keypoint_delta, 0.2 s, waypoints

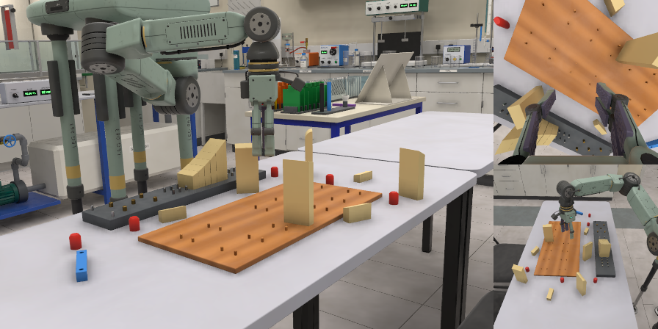R 32 194 1054, -1 100 1, -13 1 -99, 69. Base. Camera 1081, -1 22 98, 100 4 0

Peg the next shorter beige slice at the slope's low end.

R555506470531501490473499508 B500500500
